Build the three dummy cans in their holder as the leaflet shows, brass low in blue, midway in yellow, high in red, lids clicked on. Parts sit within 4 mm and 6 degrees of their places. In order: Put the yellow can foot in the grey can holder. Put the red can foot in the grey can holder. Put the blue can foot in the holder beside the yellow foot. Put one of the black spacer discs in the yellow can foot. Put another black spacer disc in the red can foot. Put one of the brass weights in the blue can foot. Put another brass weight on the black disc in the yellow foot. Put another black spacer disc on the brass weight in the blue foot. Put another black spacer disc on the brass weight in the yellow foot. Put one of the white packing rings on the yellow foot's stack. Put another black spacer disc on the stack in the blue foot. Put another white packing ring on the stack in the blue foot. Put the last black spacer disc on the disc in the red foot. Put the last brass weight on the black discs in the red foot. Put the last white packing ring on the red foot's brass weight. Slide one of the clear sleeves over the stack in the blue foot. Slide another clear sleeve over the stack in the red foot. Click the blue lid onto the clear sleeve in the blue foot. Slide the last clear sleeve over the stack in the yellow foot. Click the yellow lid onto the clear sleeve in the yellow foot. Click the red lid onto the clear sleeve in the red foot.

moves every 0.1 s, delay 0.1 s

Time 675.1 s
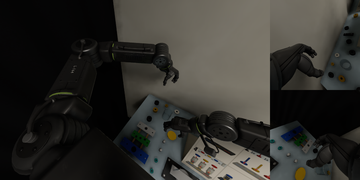C546 R546616287500600500413500550052t512507604i520572605m505571605r492534556l482533550e618548229 L550587346500600500410500457052t512493605i520428606m505428605r492466555l482467550e453542338 E535546

L499511502
L500525506
L499538510
L498550514
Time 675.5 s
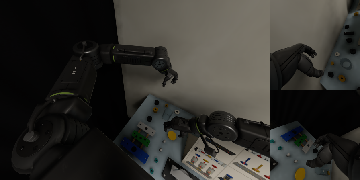C546 R546616287500600500413500550052t512507604i520572605m505571605r492534556l482533550e618548229 L550593348500600500410500457052t512493605i520428606m505428605r492466555l482467550e453544338 E535546

L497557516e503524502
L497561517
L497562517
L497563517
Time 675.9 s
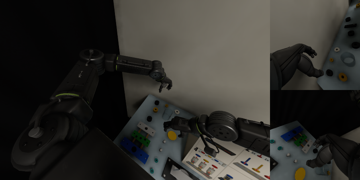C546 R546616287500600500413500550052t512507604i520572605m505571605r492534556l482533550e618548228 L549612354500600499410500457052t512493605i520428606m505428605r492466555l482467550e454552339 E535546

L497563517
L497563516e514529498
L497562516
L497559514
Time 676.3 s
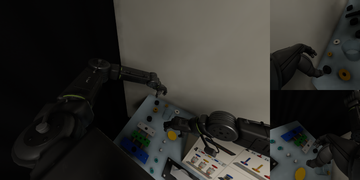C546 R546616287500600500413500550052t512507604i520572605m505571605r492534556l482533550e618548228 L549634360500600499410500457052t512493605i520428606m505428605r492466555l482467550e457563338 E535546

L497554512501499500500
L498542508
L499528505
L499515502
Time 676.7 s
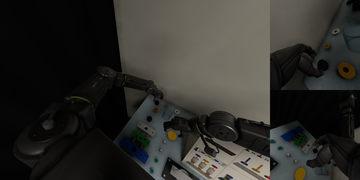C546 R546616287500600500413500550052t512507604i520572605m505571605r492534556l482533550e618548228 L548652364500600500410499457052t512493605i520428606m505428605r492466555l482467550e462572337 E535546

hold
L500501499
hold
hold
L501505499t500496500i500504500m500505500
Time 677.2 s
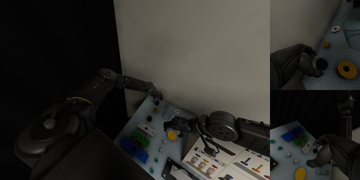C546 R546616287500600500413500550052t512507604i520572605m505571605r492534556l482533550e618548228 L548654365500600500410500457052t512493605i520428606m505428605r492466555l482467550e464574336 E535546

L502511499
L502514499i500504500m500505500
L501512499t500496500i500505500m500505500
L500509498i500505500m500505500
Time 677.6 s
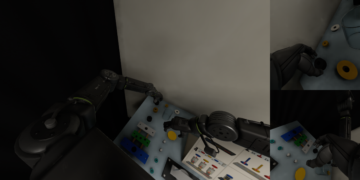C546 R546616287500600500413500550052t512507604i520572605m505571605r492534556l482533550e618548228 L548658365500600500410500457044t513490605i520432606m505433605r492466555l482467550e465576336 E535546

R499500499 L499505498t500496500i500505500m500505500
R497502503500502500500 L499502499t500496500i500506500m500505500
R495505508500505500500 Lt500495500i500506500m500505500
R491513516500509500500 Lt500500499i500506500m501500500
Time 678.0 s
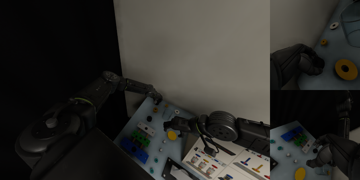C546 R546616288500600500413500550052t512507604i520572605m505571605r492534556l482533550e618548229 L549660365500600500410500457034t513486605i520439606m505439605r492466555l482467550e466578335 E535546

R488520524500514500500 Lt500496499i500502499m500502499
R484527532500518500500 Lt501489498i500504498m500504498r500500498l500500498
R482530536501520500500 Lt501483497i499506498m500507498
R481532538501522500500 L499494498t501483497r500500497l500500498
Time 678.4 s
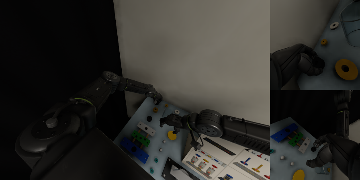C546 R543622295500600499421501562052t512507604i520572605m505571605r492534556l482533550e614552237 L549660365500600500410500457032t512486604i520441605m505440605r492466555l482467550e466578335 E535546

R480533538501522500500 L499486498500499500500i499507499m500507498l500500498
R480534538501523500500 L497472496500496500500r500500498e491485505
R481535538501523500500 L495459494500491500500i499508498r500500498l501500498e483479506
R481535537502523500500 L491447491500487500500t502485497m500508498r500500498e478474507
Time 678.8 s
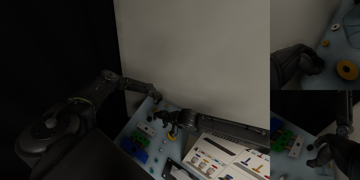C546 R536634308500600498440501580052t512507604i520572605m505571605r492534556l482533550e607564248 L548656365500600500411500455031t512484604i520441605m505440605r492466552l482467547e464576335 E535546

R482535537502522500500 L488440489500484500500
R483534533502521500500 L485436487500483500500r499500498l500500498
R486532529501519500500 L484435486500482500500
R490527520501513500500 L483434485500482500500
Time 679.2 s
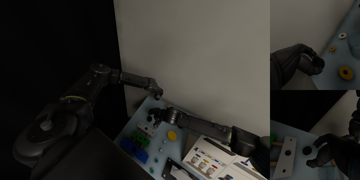C546 R530646322500600499462501592052t512507604i520572605m505571605r492534556l482533550e595578255 L545637362500600500420501441031t513484604i520441605m506440605r492467550l483467545e455567337 E535546

R494520512 L483435484500482500500e484471501
R497512505e490507504 L483435484499482501500r500499499l500499499e486471500
L483436484499482501500e489473500
L482435484499483501500e491468498
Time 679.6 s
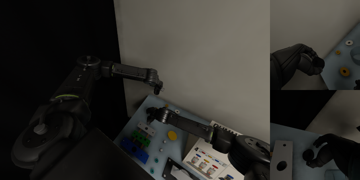C547 R528653327500600499472501596052t512507604i520572605m505571605r492534556l482533550e589585258 L539615357501600501434501425031t513484604i520441605m506440605r492466548l482466544e448557338 E535546

L482437484500483501500e493459497
L483443484500485501500e496454495
L485451486499487501500r500499499l500499499e497455493
L488466489499492501500e497466493
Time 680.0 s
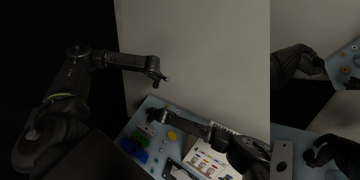C546 R528655328500600499473500596052t512507604i520572605m505571605r492534556l482533550e588585258 L533594352501600501451501413031t513484604i520441605m506440605r492466548l482466543e445546337 E535546

L492480492e498479495
Le499489497
L498497497500499501500
hold
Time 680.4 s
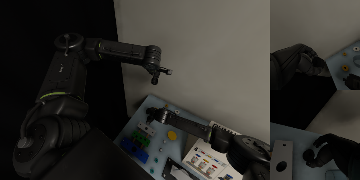C546 R528655328500600500473500596052t512507604i520572605m505571605r492534556l482533550e588585259 L530586350501600500457501410031t513484604i520441605m506440605r492465547l482465542e443537335 E535546

hold
hold
hold
R501506498t500504500i500497500m500497500
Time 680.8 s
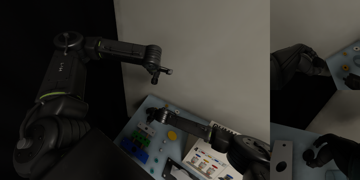C546 R528654328500600500473500596052t512507604i520572605m505571605r492534556l482533550e588585258 L529585350500600500457500410031t513484604i520441605m506440605r492465547l482465542e443536335 E535546

R502512498t500506500i500495500m500495500
R503515498i500495500m500495500
R502513498t500505500i500495500m500495500
R501509498t500504500i500495500m500495500
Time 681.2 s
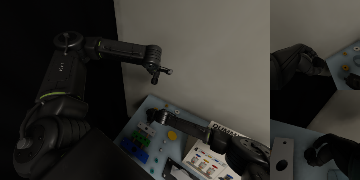C546 R528658327500600500473500596041t513512604i520567605m505566605r492534556l482533550e587587258 L529585350500600500457500410031t513484604i520441605m506440605r492465547l482465542e443536335 E535546

R501505499t500504500i500495500m500495500
Rt500504500i500496500m500495500
R500501499t500499500i500498500m500495500
Rt500502500i500499500m500499500
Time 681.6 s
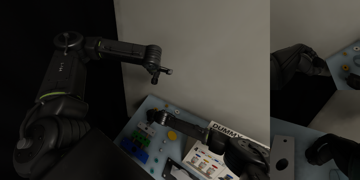C546 R528660328500600500473500596034t513515605i520562605m505561606r492534556l482533550e587588257 L529585350500600500457500410031t513484604i520441605m506440605r492465547l482465542e443536335 E535546

Rt501509499i500497500m500497499r500500498l500500499
R500500498t501512498i500496499m500497498l500500498
Rt500509498r500500497
Rt500510498i499495499m500496498l501500498
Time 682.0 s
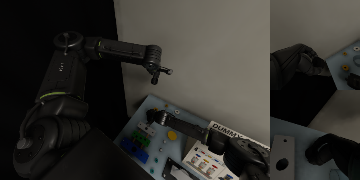C546 R528660328500600500473500596032t513517604i520562605m505561605r492534554l482533548e587589257 L529585350500600500457500410031t513484604i520441605m506440605r492465547l482465542e443536335 E535546

Rr500500498l501500498
R500496499t501511498i499494499m500494499r500500498 L503498497500501500500
R500491498r500500498l500500498 L509497494500503500500e508490499
R505481498500501500500r500500498l500500498 L520495489500507500500e518480498
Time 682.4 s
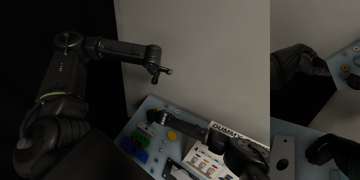C546 R528660327500600500473500596032t512517604i520562605m505561605r492534551l483533546e587589257 L530585349500600500457500410031t513484604i520441605m506440605r492465547l482465542e443536335 E535546

R512470496500502500500r500500498 L534493482500512500500t500485497i499507499m499508497r500499500e529475497
R523460494500503500500r499500498l500501498 L546492476500516500500e538480499
R533454491500504500500t501512498i499493499r499501498 L555493472500519500500e545488500
R541452490500505500500t501514497m500493498 L558496471500520500500e547495500
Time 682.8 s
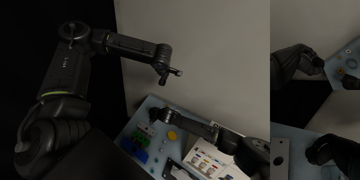C546 R533650326500600500475500597031t513517604i520561605m505560605r492534549l482534544e592584256 L542583344500600500444500417031t513484604i520441605m505441605r492464547l482465542e452529334 E535546

R545453489500505500500t502515497i499492499l500501499 L556499472500520499500e547500499
R547454488500505500500r500501499 L546503476500516499500e540503498
R549455487499505500500 L532507482
R550455487499505500500t501515497r500501499 L518508489
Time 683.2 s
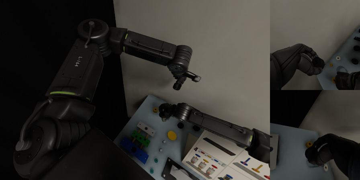C546 R548634323500600500481500598031t513517604i520561605m505560605r491535547l482535543e603573249 L559584335499600500428499431031t513484604i520441605m505441605r492464547l482465542e467527334 E535546

R550456488499505499500
R550457488500504499500e523469468 L502502498500501499500
R550457488500505500500e520468468
R550457488500505500500
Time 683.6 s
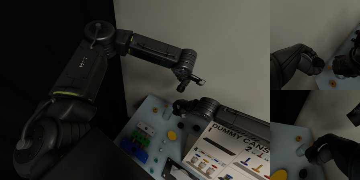C546 R566619319500600500487500599031t513517604i520561605m505560605r492536547l482535543e613562238 L563585334500600500427500432031t513484604i520441605m505441605r492464547l482465542e471528333 E535546

R551457488499505500500
R551456488499505500500
R551457488500505500500
R551458488500505500500
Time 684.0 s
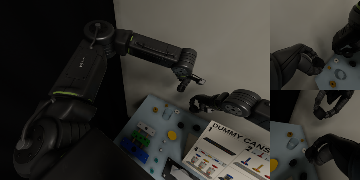C546 R583604315500600500493500600031t513517604i520561605m505560605r492536547l482535543e619552227 L563585334500600500426500432031t513484604i520441605m505441605r492464547l482465542e471528333 E535546

R551459488500505499500
R549461488500504500500
R547465488499504500500e503488480
R539473490500503500500e502491485
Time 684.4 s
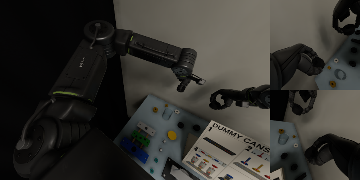C546 R601590312500600500498500600031t513517604i520561605m505560605r492536547l482535543e621548216 L563585334500600500426500432031t513484604i520441605m505441605r492464547l482465542e471528334 E535546

R528484493e501495491
R516493496500501499500e500497498
R507498498t501510499i499494499m500496499r500501500e500500499 L498499499
hold
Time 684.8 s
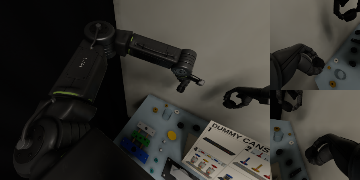C546 R610585309500600500500500600031t513517604i520561605m505560605r492536547l482535543e621546212 L563585334500600500426500432031t513484604i520441605m505441605r492464547l482465542e471529334 E535546

Rt501510498
hold
hold
hold
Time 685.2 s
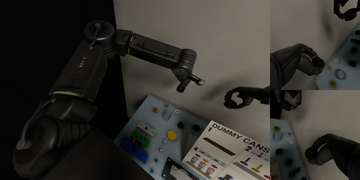C546 R611585309500600500501500600031t513517604i520561605m505560605r492536547l482535543e622546212 L563585334500600500426500432031t513484604i520441605m505441605r492464547l482465542e471528334 E535546

hold
R498499500 L498499500
hold
hold
R498499500
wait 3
B501498498
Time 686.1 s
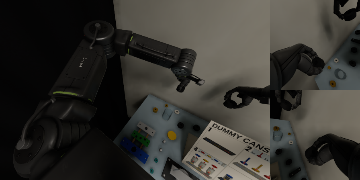C546 R611585309500600500501500600031t513517604i520561605m505560605r492536547l482535543e621546212 L562585334500600500426500432031t513484604i520441605m505441605r492464547l482465542e471528334 E535546

B503493491
B507485481
B511477471
B514470461
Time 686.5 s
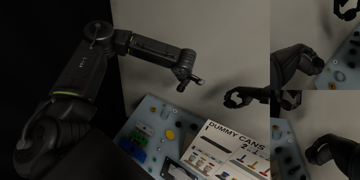C547 R611585309501600500501500600031t513517604i520561605m505560605r492536547l482535543e624546212 L563585334501600500426500432031t513484604i520441605m505441605r492464547l482465542e473528333 E535546

B517463452
B519456444
B521450437
B523446432
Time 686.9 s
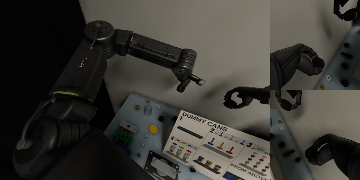C547 R611586309500600500501500600031t513517604i520561605m505560605r492536547l482535543e622546211 L563585334500600500426500432031t513484604i520441605m505441605r492464547l482465542e472528333 E535546

L500499497 B524442427
B525439423
B526437420
B526437419
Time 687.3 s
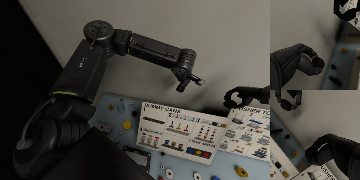C547 R611585309500600500501500600031t513517604i520561605m505560605r492536547l482535543e622546211 L562585334500600500426500432031t513484604i520441605m505441605r492464547l482465542e471528333 E535546

B526437420
R498498497 Lt499485497m501508497 B525438422
B524440425
B523444429
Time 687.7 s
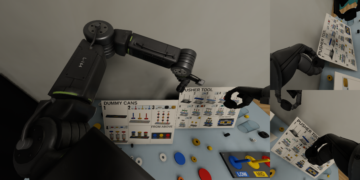C547 R610586309500600500501500600032t513517604i520561605m505560605r492536547l482535543e621546211 L562585334500600500426500432031t512484604i520441605m505441605r492464547l482465542e470528333 E535546

B522449435
B520454442
Lt502485497i499507498 B517460449
B515467457
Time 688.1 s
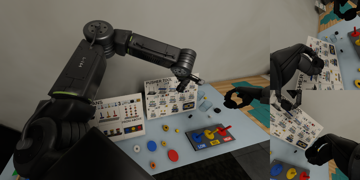C546 R610586309500600500501500600032t513517604i520561605m505560605r492536547l482535543e620546212 L562585334500600500426500432031t511484604i520442605m506440605r492464547l482465542e469528334 E535546

B512474466
B509482476
B505490487
Lt503485497
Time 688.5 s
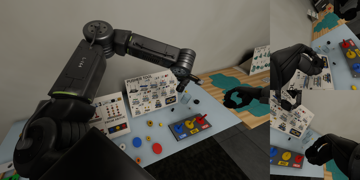C546 R610586310500600500501500600032t513517604i520561605m505560605r492536547l482535543e620546212 L561585334500600500426500432031t511484604i520442605m506440605r492464547l482465542e469528334 E535546

hold
hold
hold
hold
